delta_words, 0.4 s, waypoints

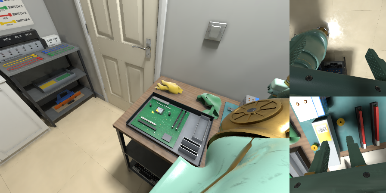R 547 394 353, 0 100 1, 82 1 -58, 32. L -487 348 -322, 0 100 0, -69 -1 73, 110. Base. Head -43 43. Camera 566, 0 68 73, 100 0 0

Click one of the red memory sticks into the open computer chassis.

R right 54 down 10 near 35 ccw 2 L right 0 B500500500
